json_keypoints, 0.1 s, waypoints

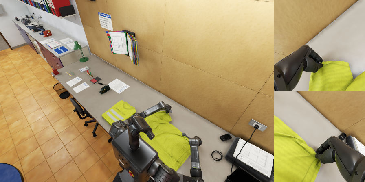R 556 -215 36, 0 0 -100, 100 0 0, 0, tips 15 38 125, 21 51 126, 4 50 125, -13 47 121, -28 49 109. L 682 185 54, 0 0 -100, -100 0 0, 0, tips 13 -39 124, 22 -50 126, 2 -49 125, -13 -47 121, -28 -49 109. Base. Camera -244 -351 1359, 49 55 -68, 71 -70 -6
{"right": {"points": [555.8, -215.1, 156.4, 545.7, -215.0, 36.4, 565.7, -215.0, 36.4], "thumb": [14.7, 38.4, 124.6], "index": [20.8, 50.5, 125.7], "middle": [3.9, 49.6, 125.0], "ring": [-12.7, 46.7, 121.5], "little": [-28.1, 49.4, 108.8]}, "left": {"points": [682.0, 185.0, 173.6, 672.1, 185.0, 53.6, 692.1, 184.9, 53.6], "thumb": [12.9, -38.8, 124.4], "index": [21.8, -50.3, 125.7], "middle": [1.8, -49.3, 124.8], "ring": [-12.6, -46.8, 121.5], "little": [-27.5, -48.9, 109.5]}, "base": [0.0, 0.0, 0.000]}

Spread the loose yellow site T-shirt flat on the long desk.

{"right": {"points": [554.0, -215.6, 166.2, 542.5, -215.4, 46.3, 562.7, -215.4, 46.0], "thumb": [21.1, 80.3, 101.2], "index": [17.8, 26.4, 113.7], "middle": [5.0, 38.4, 119.2], "ring": [-12.7, 47.0, 121.4], "little": [-28.0, 49.8, 108.8]}, "left": {"points": [674.1, 184.6, 192.9, 663.8, 184.5, 72.9, 683.8, 184.3, 72.9], "thumb": [20.2, -79.3, 101.4], "index": [17.8, -25.3, 112.7], "middle": [4.9, -39.5, 118.8], "ring": [-12.5, -47.6, 121.6], "little": [-27.1, -49.1, 109.4]}, "base": [-0.4, 0.1, 0.000]}
